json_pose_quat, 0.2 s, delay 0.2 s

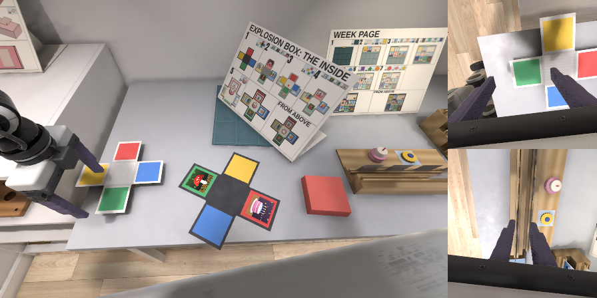R 294 -642 175, 14 -3 -99, 95 -26 14, 28. L 398 278 116, 0 -1 -100, 99 -11 0, 108. Base. Head -10 54. Camera 142 -13 565, 58 -10 -81, -17 -98 0
{"right": {"position": [0.294, -0.642, 0.175], "rotation": [0.054, 0.793, 0.605, 0.045], "gripper": 0.028}, "left": {"position": [0.398, 0.278, 0.116], "rotation": [0.002, 0.746, 0.666, -0.001], "gripper": 0.108}, "base": [0.000, 0.000, 0.000], "head": [-0.173, 0.941]}

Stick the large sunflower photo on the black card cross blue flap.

{"right": {"position": [0.279, -0.658, 0.165], "rotation": [0.057, 0.764, 0.641, 0.047]}, "head": [-0.173, 0.940]}
